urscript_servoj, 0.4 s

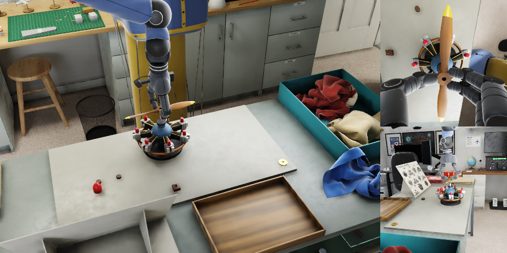R joints 113 39 -120 112 -71 15 -20, 694 -220 180, -8 0 -100, -100 0 8, 18, tips 0 -23 158, 15 19 161, -15 18 160. Torso joints 730. Base. Camera 1807 -509 1014, -74 26 -62, 35 94 -1
servoj([1.9767, 0.6767, -2.0983, 1.9574, -1.2353, 0.2598, -0.3448])
rq_move(225)
set_thumb([0.000, -0.023, 0.158])
set_index([0.015, 0.019, 0.161])
set_middle([-0.015, 0.018, 0.160])
set_torso([0.730])
set_base([0.000, 0.000, 0.0000])

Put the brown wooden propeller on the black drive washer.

servoj([1.9773, 0.6732, -2.1102, 1.9575, -1.2275, 0.2558, -0.3433])
rq_move(250)
set_thumb([0.000, -0.015, 0.155])
set_index([0.015, 0.010, 0.156])
set_middle([-0.015, 0.011, 0.157])
set_base([0.000, 0.000, -0.0007])
